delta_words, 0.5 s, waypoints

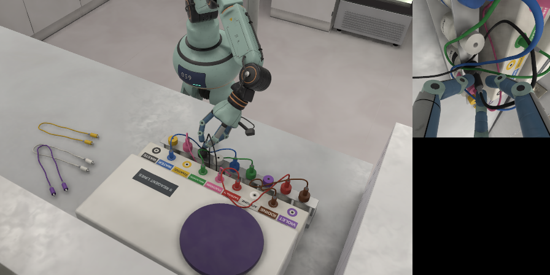R 9 888 885, -56 78 -29, -69 -63 -35, 18, tips 0 -20 147, 13 8 147, -13 8 147. Base. Camera 1027, 1 70 71, 100 -1 0

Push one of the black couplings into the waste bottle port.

R left 2 down 5t500500500i500500500m500500500 B500500500
